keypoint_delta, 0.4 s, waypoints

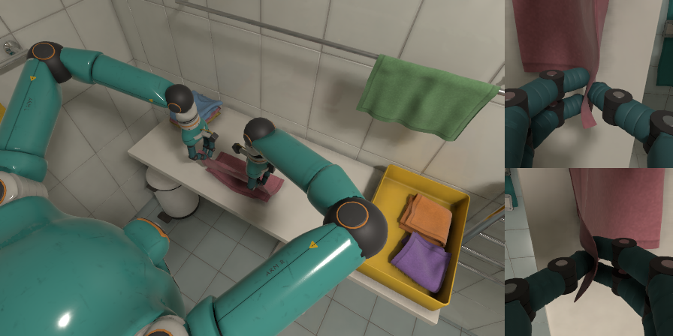R 2 694 481, -1 99 13, 53 -10 84, 0, tips 0 -5 142, 12 6 145, -12 7 145. L -167 693 589, 12 99 5, -53 11 -84, 0, tips 0 7 144, 12 -8 146, -12 -8 145. Base. Camera 1667, -2 79 61, 100 2 0

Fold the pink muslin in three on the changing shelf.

R510508514489500486489503486t500507496i500493497m500492497 L508508515491501485491503486t500489495i500509496m500509497 B500500500
